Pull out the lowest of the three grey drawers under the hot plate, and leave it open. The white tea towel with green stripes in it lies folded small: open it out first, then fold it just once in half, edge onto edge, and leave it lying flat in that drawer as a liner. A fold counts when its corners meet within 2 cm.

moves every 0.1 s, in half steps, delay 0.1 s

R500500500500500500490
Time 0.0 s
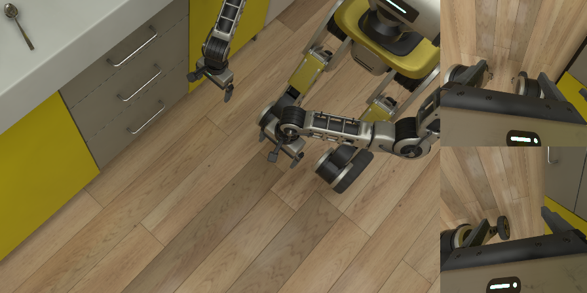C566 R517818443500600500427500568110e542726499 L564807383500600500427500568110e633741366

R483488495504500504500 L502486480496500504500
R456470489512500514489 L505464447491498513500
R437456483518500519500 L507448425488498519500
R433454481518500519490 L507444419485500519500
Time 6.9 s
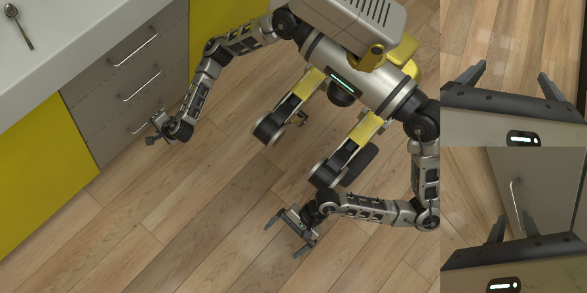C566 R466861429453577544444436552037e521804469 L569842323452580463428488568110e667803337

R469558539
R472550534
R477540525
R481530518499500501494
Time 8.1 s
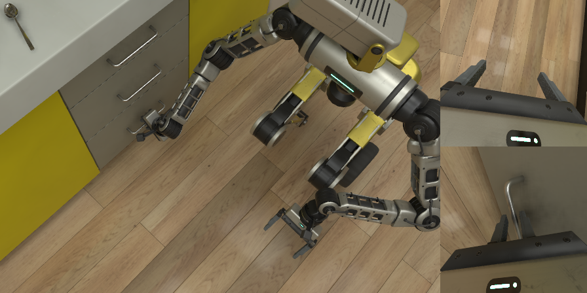C566 R457878440453576544444436552016e522804468 L569842323452580463428488568110e667803337

hold
hold
R500500500500500500484
hold
hold
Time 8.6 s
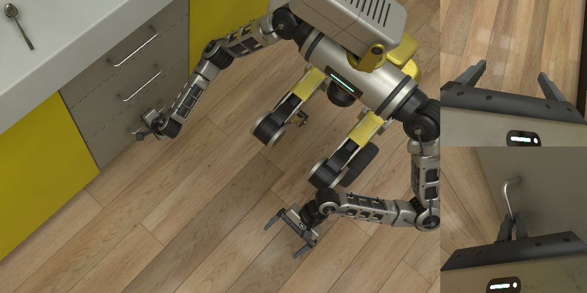C566 R456877440453576544444435552010e521804468 L569842323452580463428488568110e667803337

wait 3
R504504496
Re490492502
Re485486502
R505504494
R512504487
R525504476
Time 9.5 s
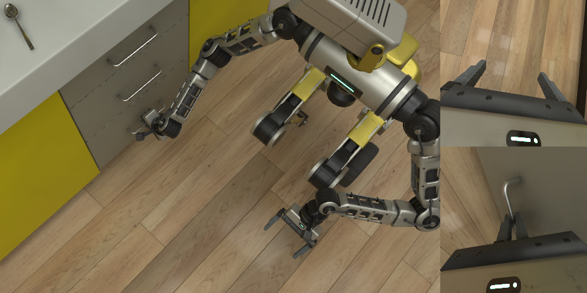C566 R456877440453576544444435552010e519802468 L569842323452580463428488568110e667803337

R544504459
R559504443
R574504429
R583504419
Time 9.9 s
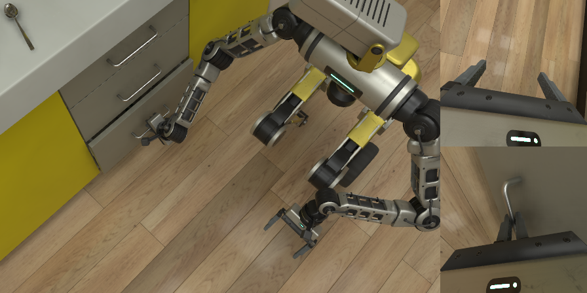C566 R462877435452576545445435552010e521804466 L569842323452580463428488568110e667803337

R590504415
R592504413
R593504412
R593504412
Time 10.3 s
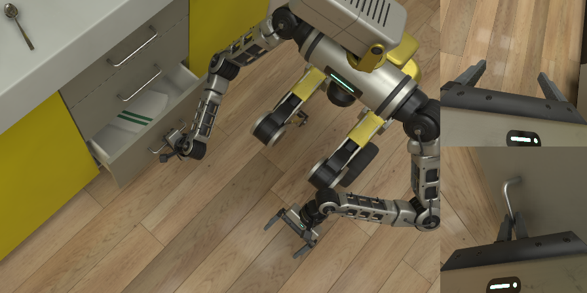C566 R478877419452575545445434551010e527809458 L569842323452580463428488568110e667803337

R590504415e532514439
R583504419e530508441
R572504431
R559504443
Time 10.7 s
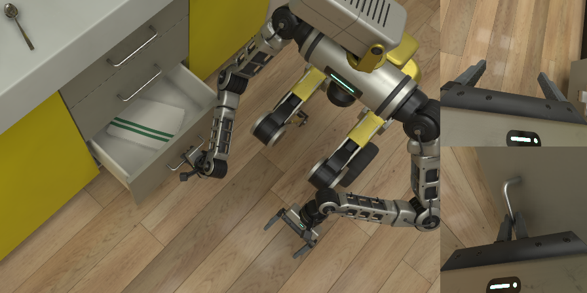C566 R495877404452575545445434551010e533812446 L569842323452580463428488568110e667803337

R544504456
R533504468
hold
R512504487
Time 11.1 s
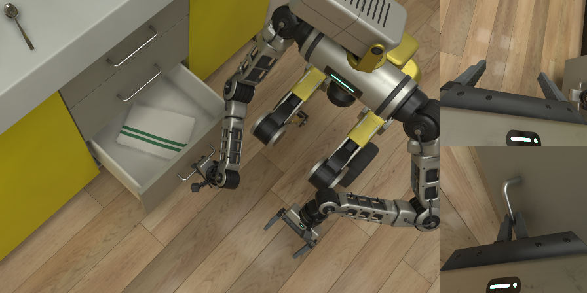C566 R504877396452575546445434551010e538812438 L569842323452580463428488568110e667803337

hold
hold
R500500500500500500500
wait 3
R500500500500500500511
hold
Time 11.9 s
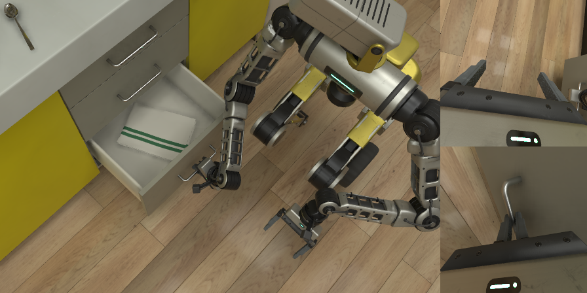C566 R504877396452575545445434551015e538812438 L569842323452580463428488568110e667803337

hold
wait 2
R500502500496500499500e487496505
Re478492506
R503498497499500499512
